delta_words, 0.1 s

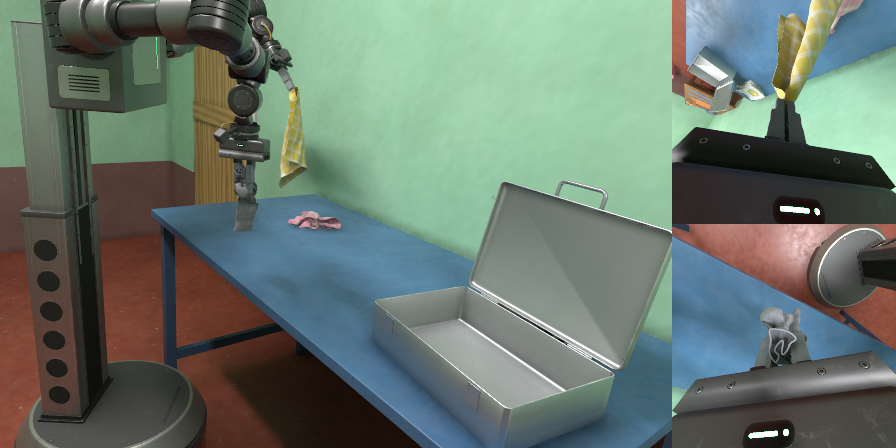R -199 288 1189, 0 100 1, -97 0 25, 16. L -143 63 1705, 52 78 -33, 37 14 92, 2. Base. Camera 541, 2 29 96, 100 -8 0

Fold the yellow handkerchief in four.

R right 0 tipaway 0 close 3 L left 4 up 12 near 47 tipnear 2 cw 5 tipright 2 open 3 B500500500
